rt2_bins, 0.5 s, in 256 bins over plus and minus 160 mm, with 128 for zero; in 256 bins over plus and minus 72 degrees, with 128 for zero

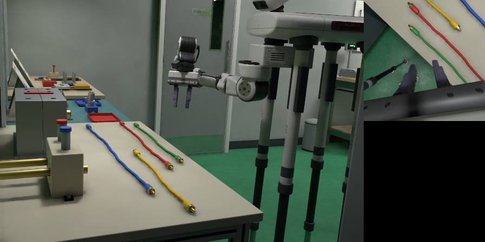R 542 128 1032, 8 26 -96, 96 -29 0, 34. Base. Camera 698 1577 1281, -11 -97 -21, -99 10 6

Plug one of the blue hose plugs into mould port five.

0 206 68 115 137 125 64 176 128 128 128
